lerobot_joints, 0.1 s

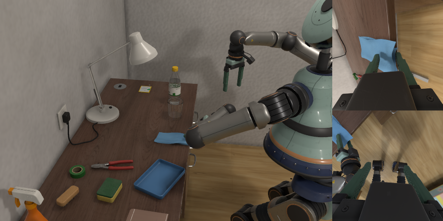R joints 103 2 -83 80 -79 99 -100, 408 49 230, 0 0 -100, 0 -100 0, 80. L joints 51 44 -81 119 16 -107 23, 436 268 11, 50 49 -71, -51 -49 -70, 39. Torso joints 265. Camera -561 1172 950, 68 -52 -51, -60 -80 1
{"right_j1.pos": 102.6, "right_j2.pos": 2.2, "right_j3.pos": -83.2, "right_j4.pos": 80.0, "right_j5.pos": -78.7, "right_j6.pos": 99.2, "right_j7.pos": -100.5, "right_grip.pos": 100, "left_j1.pos": 50.6, "left_j2.pos": 44.4, "left_j3.pos": -81.4, "left_j4.pos": 119.2, "left_j5.pos": 15.9, "left_j6.pos": -106.8, "left_j7.pos": 22.8, "left_grip.pos": 49, "t1.pos": 264.7}

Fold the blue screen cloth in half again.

{"right_j1.pos": 102.6, "right_j2.pos": 2.2, "right_j3.pos": -83.2, "right_j4.pos": 80.0, "right_j5.pos": -78.7, "right_j6.pos": 99.2, "right_j7.pos": -100.5, "right_grip.pos": 100, "left_j1.pos": 50.6, "left_j2.pos": 43.8, "left_j3.pos": -81.4, "left_j4.pos": 119.7, "left_j5.pos": 15.8, "left_j6.pos": -107.8, "left_j7.pos": 23.1, "left_grip.pos": 24, "t1.pos": 264.7}
